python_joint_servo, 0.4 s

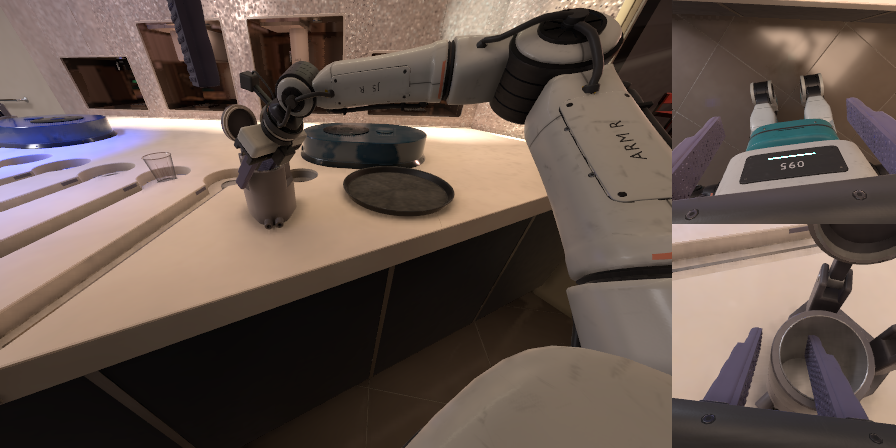R joints -48 145 53 86 -75 43 -153, 669 -175 119, 65 23 -72, 34 -94 0, 46. L joints 157 0 -106 57 -24 115 -118, 305 -6 331, 0 0 -100, 0 -100 0, 128. Torso joints 237. Camera 143 -51 325, 68 -48 -56, -57 -82 0
right.servo_j([-0.842, 2.530, 0.920, 1.505, -1.310, 0.744, -2.662])
right.gripper.move(0.046)
left.servo_j([2.746, 0.008, -1.845, 0.989, -0.424, 2.007, -2.054])
left.gripper.move(0.128)
torso.move(0.237)

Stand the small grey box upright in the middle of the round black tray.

right.servo_j([-0.841, 2.530, 0.919, 1.506, -1.311, 0.744, -2.661])
right.gripper.move(0.006)
